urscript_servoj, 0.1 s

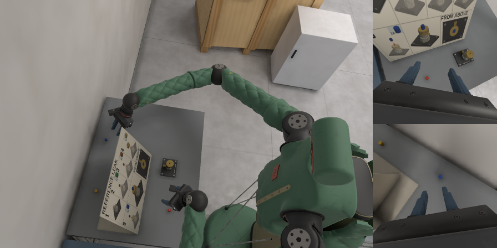R joints 63 47 -70 88 -101 60 -14, 918 -247 940, 31 39 -87, 78 -63 -1, 36. L joints 54 47 -67 142 -140 85 56, 572 71 1035, 52 -28 -81, -48 -88 0, 70. Torso joints 758. Camera 603 524 2388, -3 -53 -85, -98 -16 13
servoj([1.1080, 0.8122, -1.2177, 1.5401, -1.7570, 1.0506, -0.2486]) # right
rq_move(171) # right
servoj([0.9421, 0.8178, -1.1755, 2.4755, -2.4437, 1.4881, 0.9789]) # left
rq_move(94) # left
set_torso([0.758])

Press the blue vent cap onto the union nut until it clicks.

servoj([1.1196, 0.7349, -1.2134, 1.4229, -1.7363, 1.0452, -0.3203]) # right
servoj([0.9421, 0.8181, -1.1753, 2.4779, -2.4443, 1.4889, 0.9800]) # left
